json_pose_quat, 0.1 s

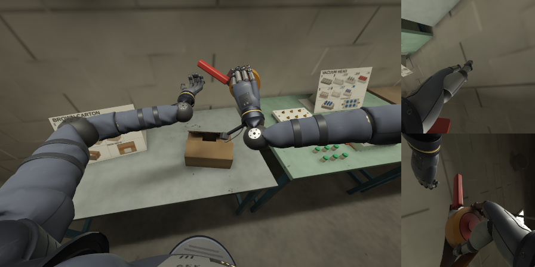R 622 -68 1260, 97 -18 -18, 25 56 79, 96, tips 17 -12 123, 22 105 123, 5 106 125, -12 103 123, -28 102 103. L 715 164 1267, 69 21 69, -72 26 65, 0, tips 64 -95 80, 24 -81 105, 5 -84 111, -14 -78 106, -31 -69 91. Base. Head 9 47. Camera 130 13 1512, 67 11 -73, 16 -99 0
{"right": {"position": [0.622, -0.068, 1.260], "rotation": [0.595, 0.406, 0.652, 0.236], "gripper": 0.096, "thumb": [0.017, -0.012, 0.123], "index": [0.022, 0.105, 0.123], "middle": [0.005, 0.106, 0.125], "ring": [-0.012, 0.103, 0.123], "little": [-0.028, 0.102, 0.103]}, "left": {"position": [0.715, 0.164, 1.267], "rotation": [0.706, 0.154, 0.363, 0.588], "gripper": 0.000, "thumb": [0.064, -0.095, 0.080], "index": [0.024, -0.081, 0.105], "middle": [0.005, -0.084, 0.111], "ring": [-0.014, -0.078, 0.106], "little": [-0.031, -0.069, 0.091]}, "base": [0.000, 0.000, 0.000], "head": [0.158, 0.820]}

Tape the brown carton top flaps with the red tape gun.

{"right": {"position": [0.622, -0.068, 1.261], "rotation": [0.596, 0.406, 0.651, 0.237], "gripper": 0.087, "thumb": [0.012, 0.016, 0.125], "index": [0.020, 0.081, 0.127], "middle": [0.005, 0.090, 0.126], "ring": [-0.011, 0.094, 0.125], "little": [-0.028, 0.102, 0.104]}, "left": {"position": [0.713, 0.155, 1.272], "rotation": [0.701, 0.200, 0.303, 0.615], "index": [0.024, -0.080, 0.105]}}
